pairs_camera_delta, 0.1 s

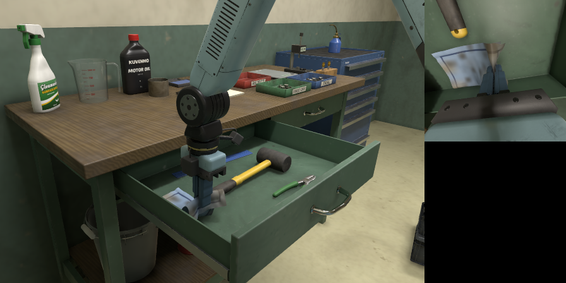R -22 131 719, -2 93 37, 69 28 -66, 7. Camera 457, 1 -93 -37

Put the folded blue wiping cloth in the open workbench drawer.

position x=+16 y=+26 z=-8 rotation rx=-0.1 ry=+0.1 rz=-0.1 grip=-1
